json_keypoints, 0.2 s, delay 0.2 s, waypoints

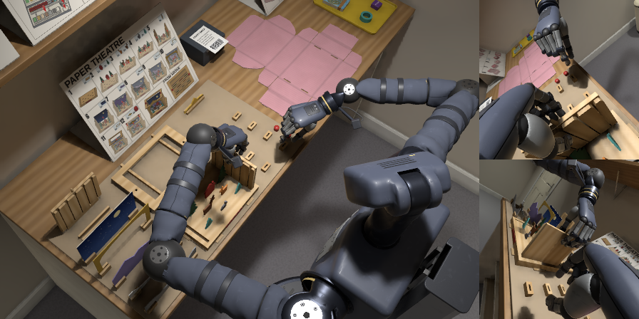R 400 -261 946, 20 37 -91, 44 79 42, 17, tips 14 24 124, 15 69 126, 6 43 74, -10 40 66, -21 39 60. L 485 -106 962, -4 -4 -100, 8 100 -4, 28, tips 15 -25 125, 21 -68 125, 4 -68 126, -12 -68 122, -27 -71 109. Base. Camera 83 539 2194, 27 -45 -85, -80 -60 7
{"right": {"points": [374.9, -305.5, 1055.0, 391.2, -276.2, 938.3, 407.8, -246.7, 954.0], "thumb": [14.5, 24.1, 124.5], "index": [14.8, 69.3, 125.7], "middle": [6.3, 43.4, 74.0], "ring": [-9.7, 40.2, 65.7], "little": [-21.5, 39.1, 59.7]}, "left": {"points": [490.4, -101.3, 1082.0, 487.3, -82.4, 961.2, 483.5, -129.8, 963.3], "thumb": [15.0, -25.2, 124.7], "index": [20.7, -67.7, 125.3], "middle": [4.4, -67.9, 125.6], "ring": [-12.4, -68.4, 121.8], "little": [-27.2, -70.9, 108.9]}, "base": [0.0, 0.0, 0.000]}

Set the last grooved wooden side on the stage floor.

{"right": {"points": [374.2, -304.6, 1055.2, 390.5, -275.3, 938.4, 407.2, -245.7, 954.2], "thumb": [14.6, 23.9, 124.5], "index": [14.7, 69.6, 125.7], "middle": [6.3, 43.2, 74.0], "ring": [-9.9, 40.3, 65.4], "little": [-21.3, 39.1, 59.7]}, "left": {"points": [488.7, -101.5, 1122.1, 487.4, -82.2, 1001.2, 483.5, -130.1, 1003.2], "thumb": [15.2, -25.7, 124.7], "index": [20.7, -67.8, 125.2], "middle": [4.4, -68.0, 125.6], "ring": [-12.4, -68.5, 121.7], "little": [-28.0, -70.5, 109.7]}, "base": [0.4, 0.0, -0.001]}
